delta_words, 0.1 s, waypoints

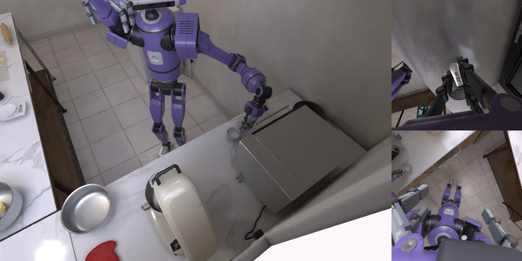R -310 404 756, 0 100 0, -97 0 22, 128. L 306 1008 725, -26 93 -26, 52 -9 -85, 18. Camera 1969, 1 82 57, 100 -1 0

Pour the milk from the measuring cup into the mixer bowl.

L left 1 up 4 away 1 close 18
